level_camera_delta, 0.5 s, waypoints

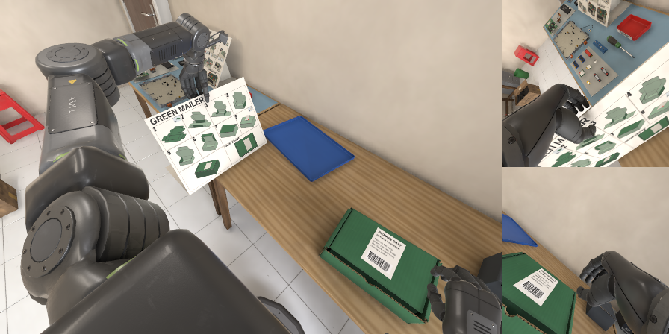R 368 462 94, 38 76 53, 39 -65 65, 15, tips 15 32 124, 21 62 125, 4 62 125, -12 63 122, -27 65 109. L -177 383 678, 16 97 -21, 58 -26 -77, 37, tips 15 -21 124, 21 -73 125, 4 -74 125, -13 -73 121, -28 -74 109. Base. Head 42 48. Camera 1417, -1 75 66, 100 1 0

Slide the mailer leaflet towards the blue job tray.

R500500500500500500501t500499500i500500500m500500500 L500500500500500500485t500493500i500510500m500508500r500510500l501510500 B500500500
